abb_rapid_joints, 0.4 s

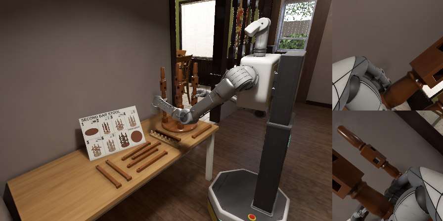R joints -6 17 -3 124 57 -33 54, 570 -195 880, 37 93 -4, 93 -37 1, 28, tips 15 27 134, 25 71 135, 7 72 135, -11 75 131. L joints 42 8 -8 60 94 -46 11, 779 -35 861, -12 -99 -6, -99 12 -2, 27, tips 15 -27 134, 25 -69 135, 7 -70 135, -11 -73 131. Torso joints 672. Base. Camera -198 1210 1411, 56 -73 -39, -80 -60 -4
T_ROB_R: MoveAbsJ [-6.1,17.0,-2.9,123.9,57.3,-33.5,53.5], vmax, fine, tool0;
T_ROB_R: g_MoveTo 28.4;
T_ROB_R: Set_thumb [14.7,26.8,133.6];
T_ROB_R: Set_index [24.6,71.0,135.0];
T_ROB_R: Set_middle [6.8,71.8,134.7];
T_ROB_R: Set_ring [-11.3,74.5,131.3];
T_ROB_L: MoveAbsJ [42.2,7.8,-8.2,59.9,94.0,-46.0,11.3], vmax, fine, tool0;
T_ROB_L: g_MoveTo 26.7;
T_ROB_L: Set_thumb [14.6,-26.5,133.9];
T_ROB_L: Set_index [25.5,-69.1,134.8];
T_ROB_L: Set_middle [6.7,-69.8,134.7];
T_ROB_L: Set_ring [-11.1,-73.2,130.8];
Set_torso [672.4];
Set_base [0.0,0.0,0.0];

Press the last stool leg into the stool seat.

T_ROB_R: MoveAbsJ [-3.4,24.4,-3.8,122.2,68.3,-34.6,50.5], vmax, fine, tool0;
T_ROB_R: g_MoveTo 12.9;
T_ROB_R: Set_thumb [15.8,55.1,124.6];
T_ROB_R: Set_index [23.2,55.4,130.1];
T_ROB_R: Set_middle [6.4,64.7,132.2];
T_ROB_R: Set_ring [-11.1,69.8,130.2];
T_ROB_L: MoveAbsJ [42.2,7.8,-8.0,59.6,94.1,-46.0,11.0], vmax, fine, tool0;
T_ROB_L: g_MoveTo 11.9;
T_ROB_L: Set_thumb [11.6,-55.3,124.7];
T_ROB_L: Set_index [22.9,-54.6,130.0];
T_ROB_L: Set_middle [6.1,-63.2,132.2];
T_ROB_L: Set_ring [-11.0,-68.7,129.8];
Set_base [0.1,-0.2,0.0];
